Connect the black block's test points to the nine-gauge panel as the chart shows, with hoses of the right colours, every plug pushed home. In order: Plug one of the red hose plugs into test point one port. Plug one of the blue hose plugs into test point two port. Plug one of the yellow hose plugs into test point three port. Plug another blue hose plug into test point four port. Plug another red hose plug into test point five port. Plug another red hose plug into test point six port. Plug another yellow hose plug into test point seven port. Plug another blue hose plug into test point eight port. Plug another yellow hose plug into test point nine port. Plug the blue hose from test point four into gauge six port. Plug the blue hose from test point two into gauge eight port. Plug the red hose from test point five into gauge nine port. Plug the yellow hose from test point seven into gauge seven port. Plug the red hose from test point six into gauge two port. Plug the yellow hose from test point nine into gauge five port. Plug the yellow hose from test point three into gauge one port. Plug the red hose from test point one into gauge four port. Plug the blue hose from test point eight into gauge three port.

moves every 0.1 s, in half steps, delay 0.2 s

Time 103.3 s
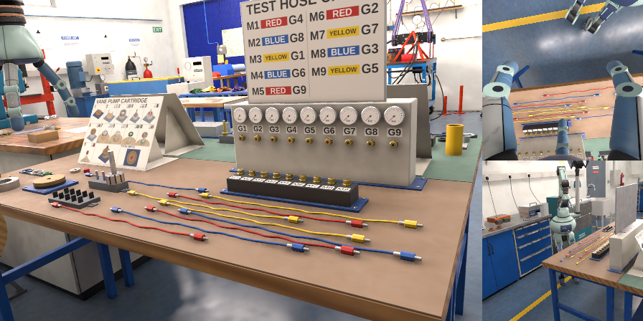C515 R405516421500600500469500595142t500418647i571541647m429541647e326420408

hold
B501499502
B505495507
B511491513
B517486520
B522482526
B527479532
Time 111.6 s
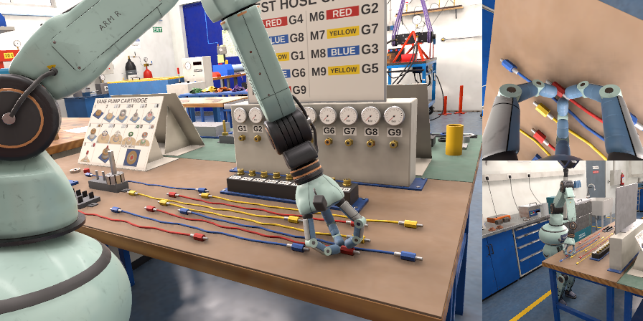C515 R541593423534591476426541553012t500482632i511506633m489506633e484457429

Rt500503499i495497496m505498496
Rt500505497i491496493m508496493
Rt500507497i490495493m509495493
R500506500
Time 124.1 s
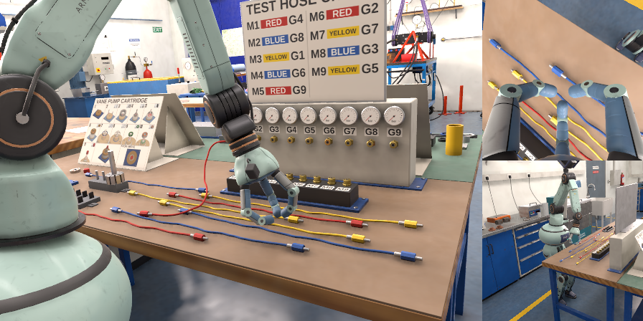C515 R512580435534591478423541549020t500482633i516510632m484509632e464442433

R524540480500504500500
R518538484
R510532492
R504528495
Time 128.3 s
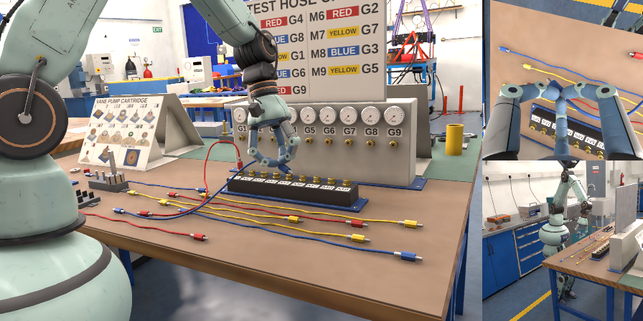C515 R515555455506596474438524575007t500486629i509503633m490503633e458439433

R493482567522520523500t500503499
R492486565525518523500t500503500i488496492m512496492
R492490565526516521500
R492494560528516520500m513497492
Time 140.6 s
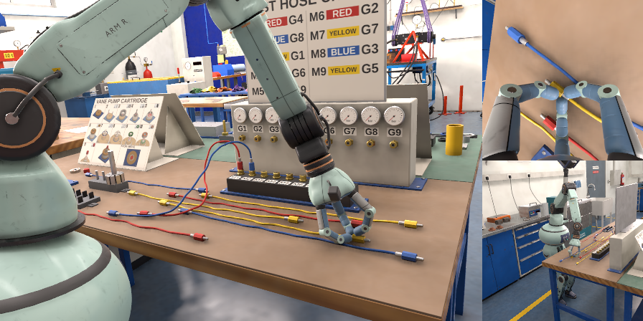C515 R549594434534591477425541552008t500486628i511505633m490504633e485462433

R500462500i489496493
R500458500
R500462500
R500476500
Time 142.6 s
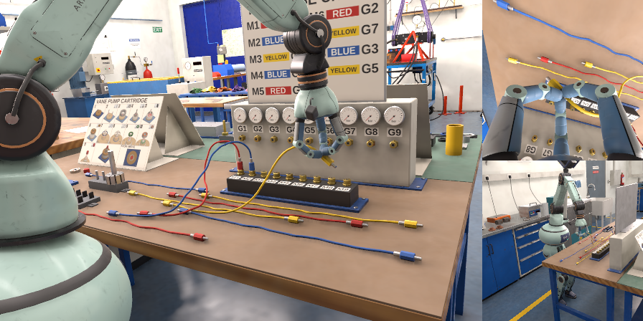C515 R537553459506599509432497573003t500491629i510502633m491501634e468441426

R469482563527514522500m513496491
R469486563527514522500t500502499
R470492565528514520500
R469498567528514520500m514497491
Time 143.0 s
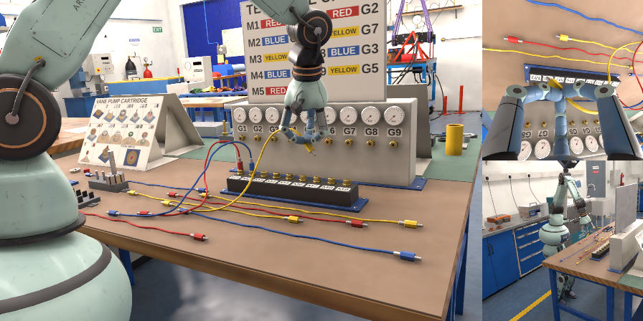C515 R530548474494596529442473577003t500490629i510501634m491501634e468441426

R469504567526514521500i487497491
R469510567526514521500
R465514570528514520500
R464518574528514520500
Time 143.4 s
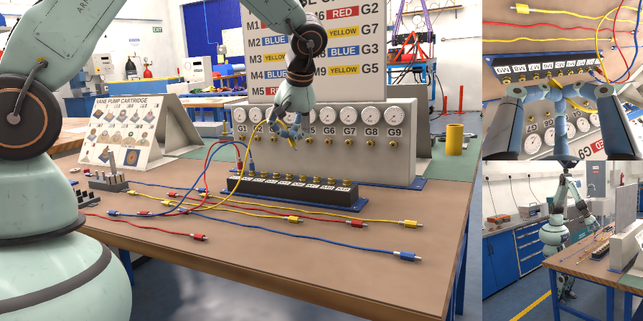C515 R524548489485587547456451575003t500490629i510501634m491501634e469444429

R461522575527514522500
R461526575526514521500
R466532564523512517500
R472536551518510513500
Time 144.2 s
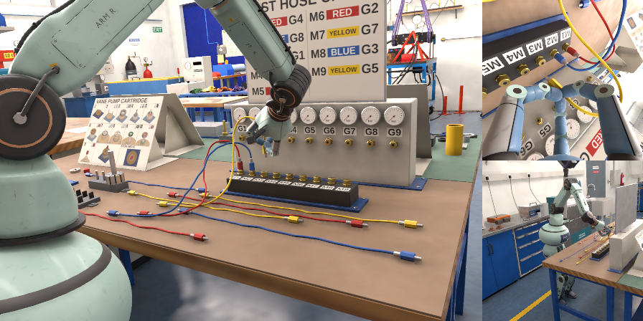C515 R511560516477563574481422560003t500490629i510501634m491501634e476456439

R494528513
hold
hold
hold
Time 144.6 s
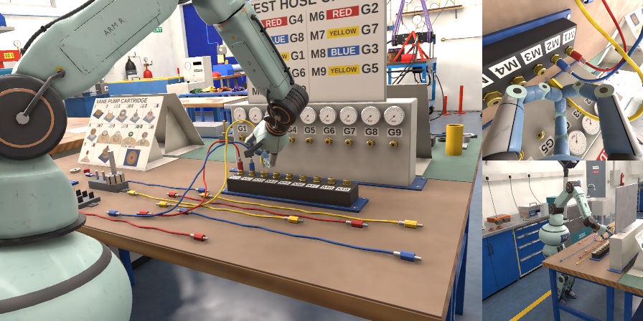C515 R510566519477562575482421559003t500490629i510501634m491501634e477460442

R499506497504500500500
R498514495510500502500
R500514496510500502500
R502508501
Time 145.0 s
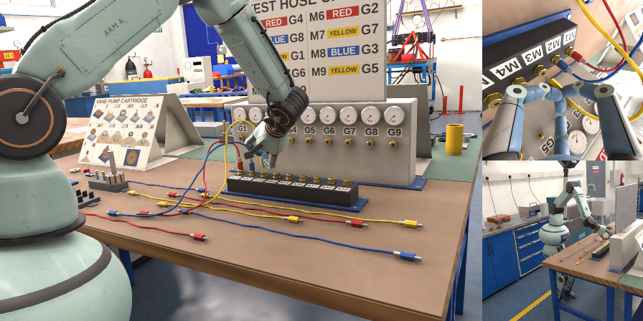C515 R509567518477559577483419556003t500490629i510501634m491501634e479461442

R500506504503500499500
R499506506
R501508503
R500510500
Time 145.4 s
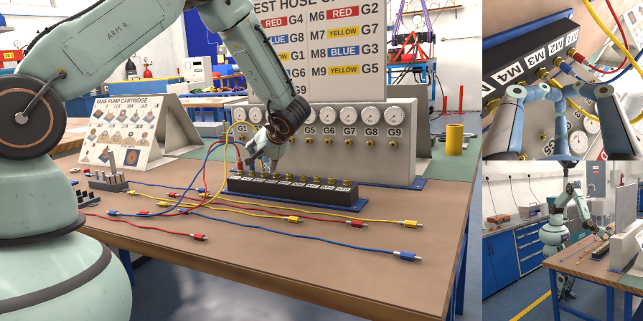C515 R510569519477557579483418554003t500490629i510501634m491501634e480463443

hold
hold
hold
R500508500
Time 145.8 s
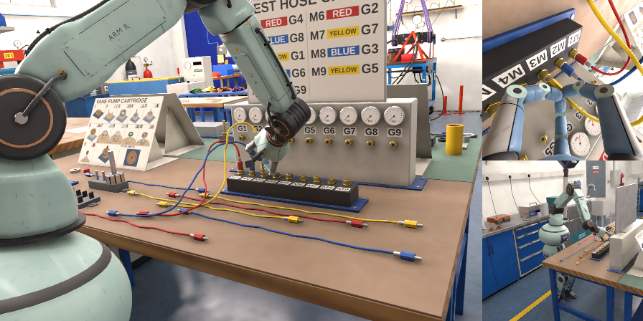C515 R510570519477557579483418554002t500491629i510501634m491501634e480464443

R500514500
R499516502
R499518502
R499522502
R499524502t500502500
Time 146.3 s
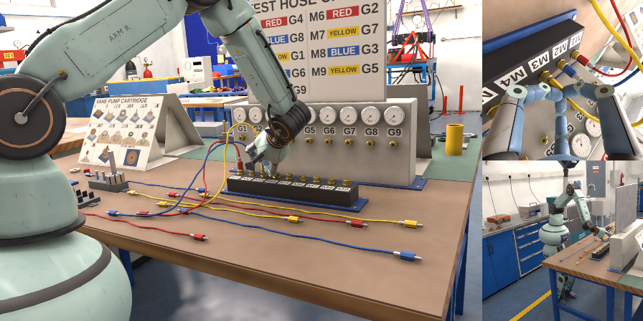C515 R510571519477557579483418554002t500491629i510503634m491502634e481465443

Ri486495491
hold
R498506504
R499498502
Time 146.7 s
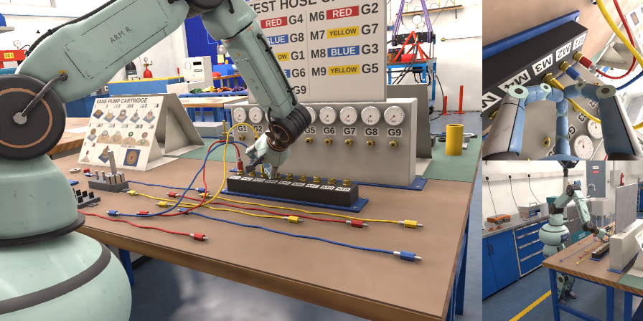C515 R510573518477556579483417554002t500493629i510505634m491504634e482466444

R499496502
Rm514494490
Ri487495491m513495491
Rt500500501i489497493m512497493
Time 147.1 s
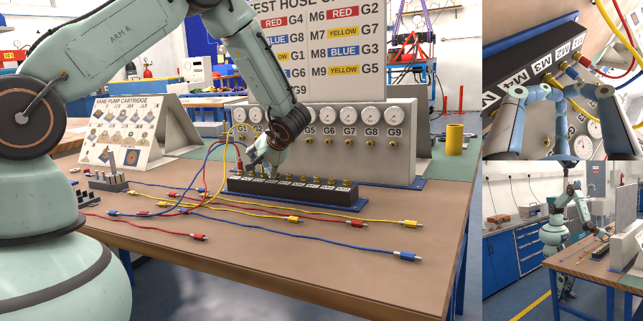C515 R510572519477557579483418554002t500492629i509502634m491502634e481466443

hold
hold
Rt500501500
hold
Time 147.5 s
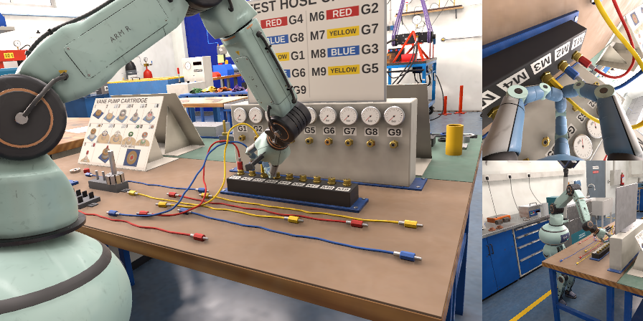C515 R510572519477557579483418554002t500491630i510502634m491502635e481465443

hold
hold
hold
hold
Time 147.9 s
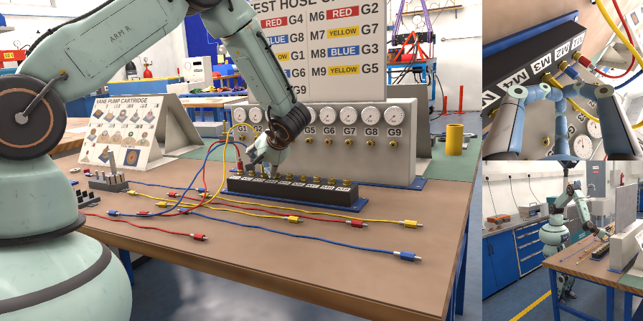C515 R510572519477557579483418554002t500491630i510502634m491502635e481465443

hold
hold
hold
hold
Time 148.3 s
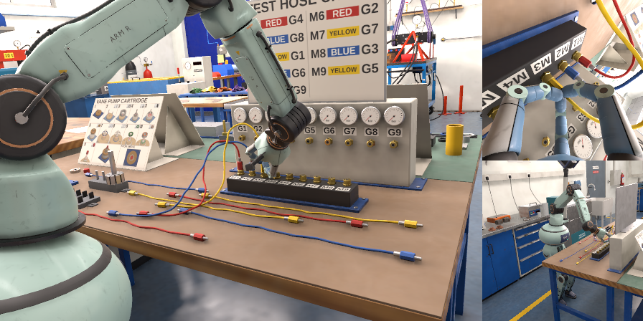C515 R510572519477557579483418554002t500491630i510502634m491502635e481465443

hold
hold
hold
hold
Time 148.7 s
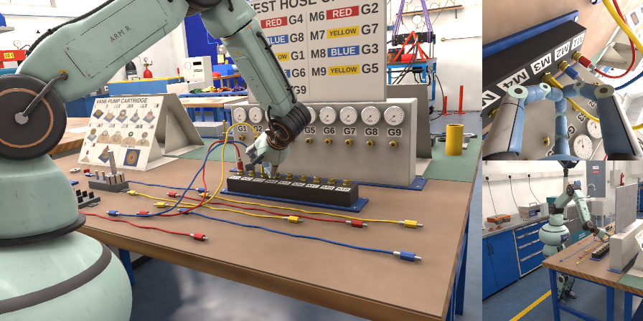C515 R510572519477557579483418554002t500491630i510502634m491502635e481465443

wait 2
Rt500499501i492498494m508499494
Rt500495502i499503497m501503497
Rt500491503i505506498m494507498
Rt500491503i506507498m493507498
Rt500491503i507507499m493507499
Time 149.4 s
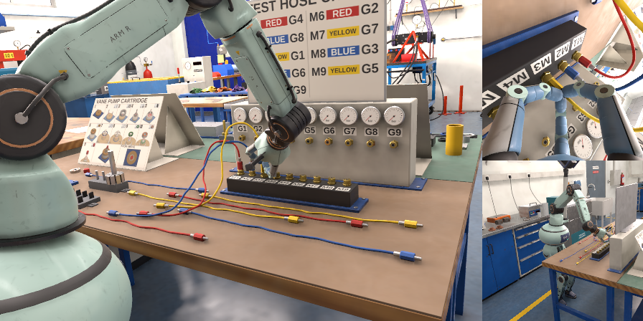C515 R510572519477557579483418554004t500490630i510503633m490502634e481465443

Rt500493503i504503500m496503500
Rt500498501i501501501
Rt500501500m500500501
hold
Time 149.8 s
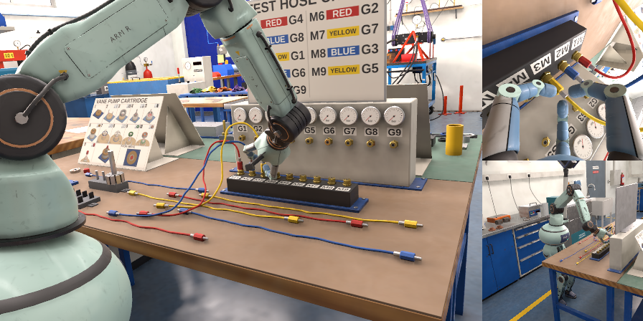C515 R510572519477557579483418554023t500480633i516510632m484510632e481466443

Rt500502499
R503488484
R505472465
R497452450495498496500
R481436445486494491500
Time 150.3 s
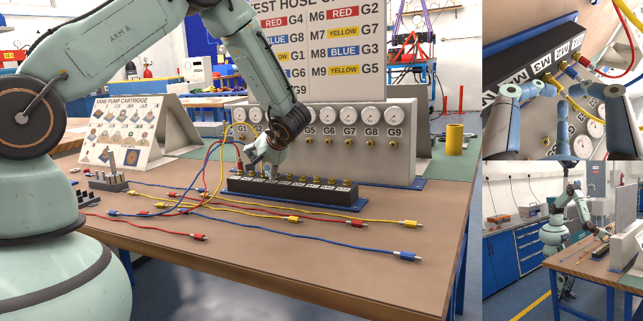C515 R510570516477557579483418554021t500482632i516510633m484510633e481463441

R461426451480490486500
R445424461477488483500
R436426471475486482500
R433430478473484483500
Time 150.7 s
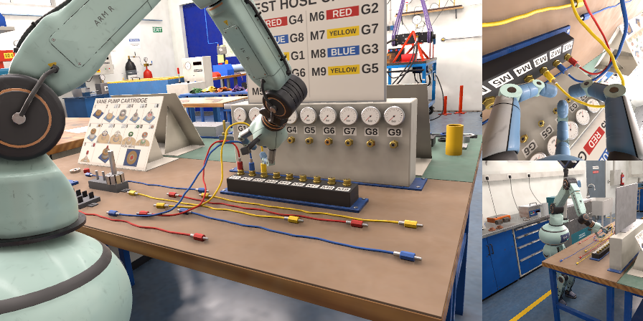C515 R505557505479566572474425561021t500482632i516510633m484510633e468445433

R433438489471484482500
R432446504472486480500
R433458520472486480500
R435470536472486480500
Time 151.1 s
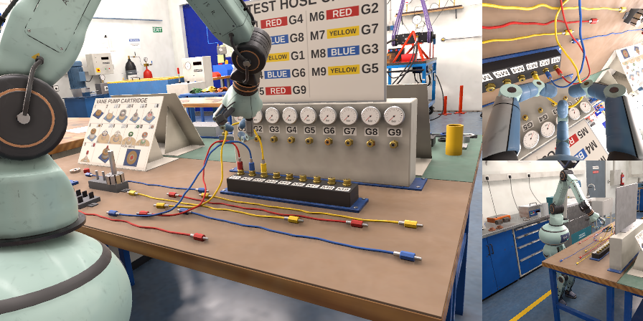C515 R490543501482581555458443571021t500482632i516510633m484510633e449431427

R442484548472486480500
R447494557473486481500
R454502562473486481500
R457508564473486481500
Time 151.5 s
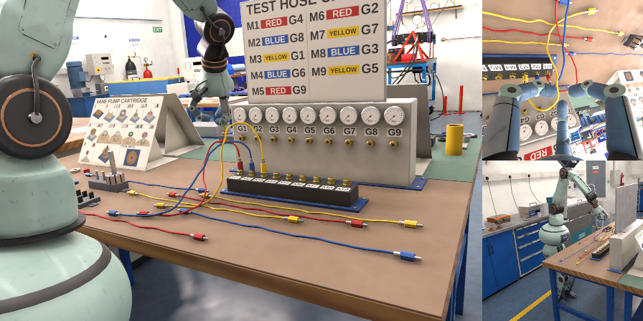C515 R477538509491593535443466575021t500482632i516510633m484510633e440430430

R457516564473488481500
R456522561473488481500
R454532560474486479500
R451542559474486479500
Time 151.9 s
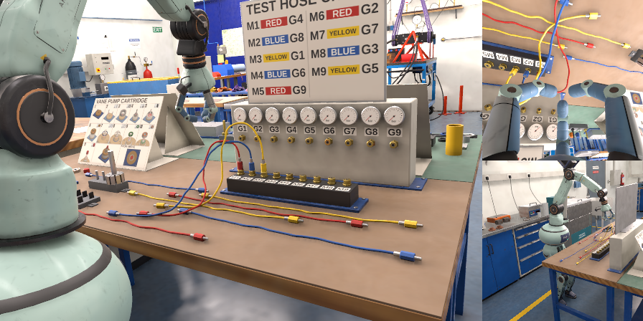C515 R468540522502599515433490573021t500482632i516510633m484510633e438436444

R451552552475486482500
R455562545475486482500
R459578536474486479500
R465590528474488479500
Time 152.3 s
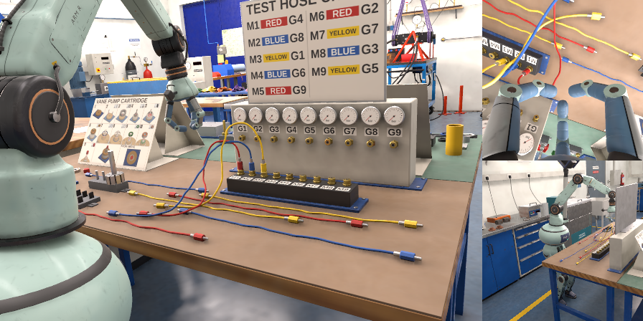C515 R458550533516599496425515565021t500482632i516510633m484510633e433450462

R475594517477488483500
R489590506482490487500
R502578496489494490500
R510562492495496496500
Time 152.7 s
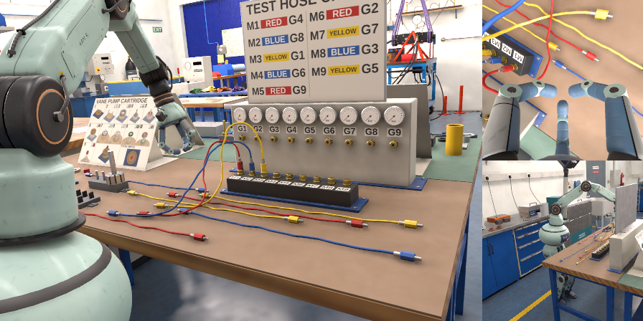C515 R451569538530593480423536553021t500482632i516510633m484510633e427468477

R510534493499498497500
R504512495
hold
R500500500
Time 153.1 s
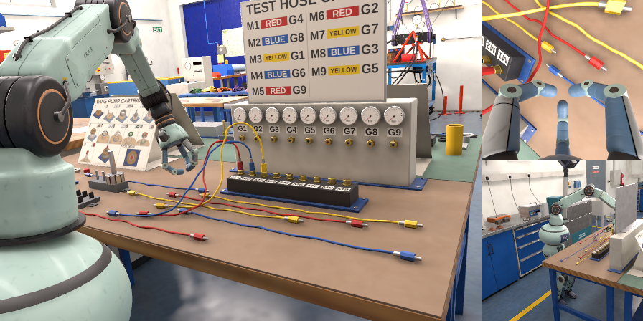C515 R453580537534591477424541550021t500482632i516510633m484510633e427473480

hold
R510512492
R523528480
R531538475
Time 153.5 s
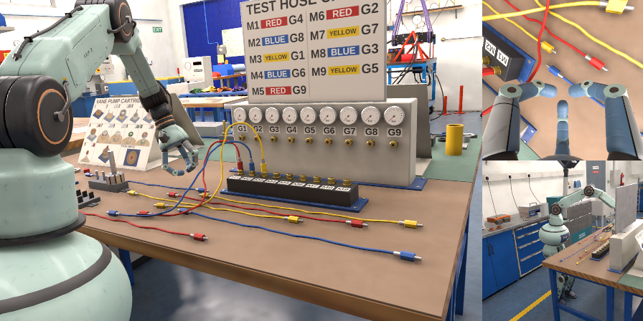C515 R454581536534591478424541550021t500482632i516510633m484510633e428473480

R530538479
R522534486
R513530491
R505528498
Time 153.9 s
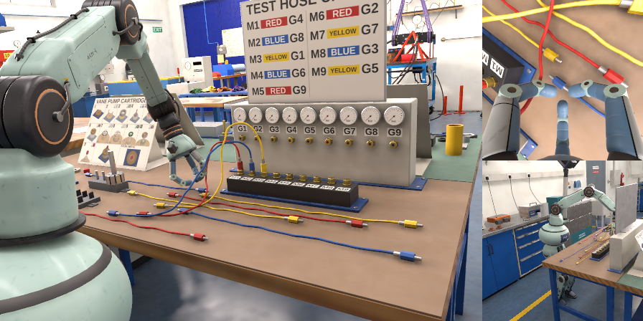C515 R460589532534591477424541550021t500482632i516510633m484510633e431475480

R502528501
R502518501
R500510500t500500501
Rt500500502
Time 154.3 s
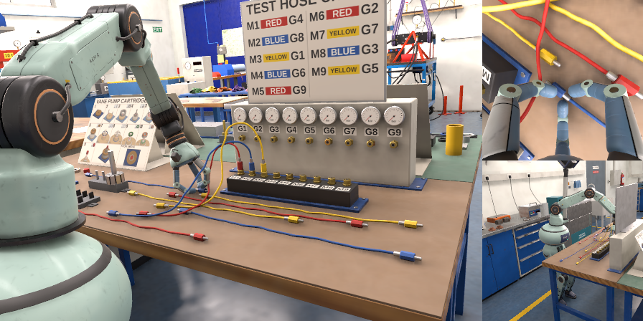C515 R461593531535591478424541550021t500482631i516510633m484510633e432478481

hold
Rt500501503i497498500m504498500
Rt500503502i495497500m505497500
hold
Ri495497499m505497499
